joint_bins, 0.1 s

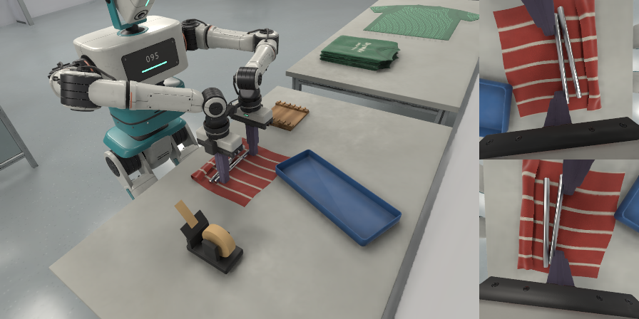R joints 108 15 -117 80 -69 72 142, 511 -69 14, 0 0 -100, 99 11 0, 0. L joints 87 23 -87 87 -93 92 -20, 494 85 15, 1 0 -100, -99 -11 -1, 0. Torso joints 300. Base. Camera 1065 -519 659, -57 53 -63, 73 68 -8

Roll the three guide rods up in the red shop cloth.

129 129 128 130 128 127 130 0 128 129 128 130 128 128 129 0 128 128 128 128
